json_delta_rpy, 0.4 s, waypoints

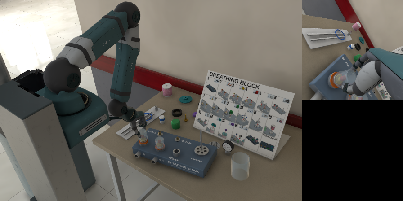R 369 24 122, 5 -17 -98, 96 28 0, 22, tips 15 20 124, 15 70 126, 6 44 67. Base. Camera -354 -816 996, 58 61 -54, 66 -74 -12

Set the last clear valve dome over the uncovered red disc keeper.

{"arm": {"position": {"x": 0.5, "y": 1.0, "z": -5.9}, "rotation": {"roll": 0.1, "pitch": -0.1, "yaw": 0.2}, "grip": 0.08, "thumb": {"thumb_x": 0.1, "thumb_y": 4.2, "thumb_z": -0.6}, "index": {"index_x": 0.4, "index_y": -4.3, "index_z": -0.7}}}
